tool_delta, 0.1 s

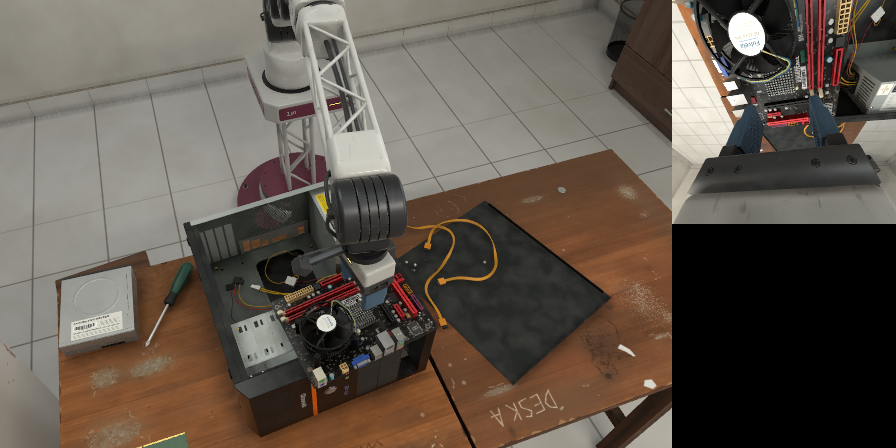R 43 767 514, 0 100 0, -46 0 89, 58. Camera 1034, 0 76 64, 100 0 0

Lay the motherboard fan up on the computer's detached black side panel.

R500500500500500499500
